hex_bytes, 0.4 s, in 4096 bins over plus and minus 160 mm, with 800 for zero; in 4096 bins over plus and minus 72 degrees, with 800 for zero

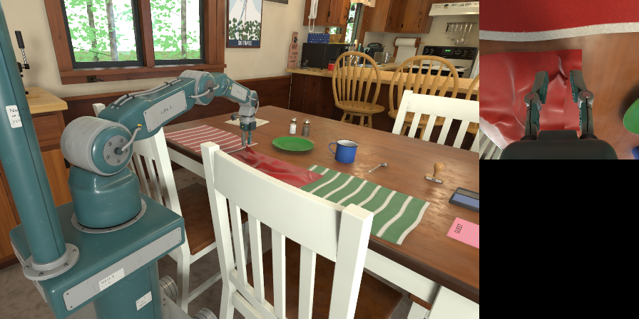R 44 429 1199, 1 100 2, 72 -3 69, 24. Base. Camera 1232, 1 39 92, 100 -3 0

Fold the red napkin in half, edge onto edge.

801818901800800800A69800800800
